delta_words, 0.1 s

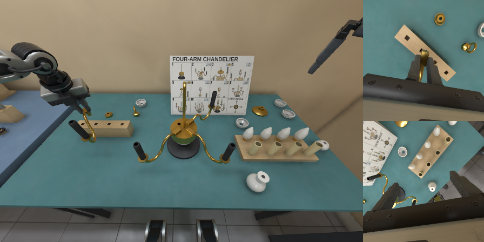R 351 118 244, 8 98 20, 77 7 -64, 110. L -385 314 369, -10 97 22, 88 -2 48, 15. Base. Head 0 46. Camera 474, 0 72 70, 100 0 0

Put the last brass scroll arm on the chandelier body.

R right 0 L right 7 up 5 near 2 tipnear 1 ccw 16 tipright 1 close 15 B500500500 E501499
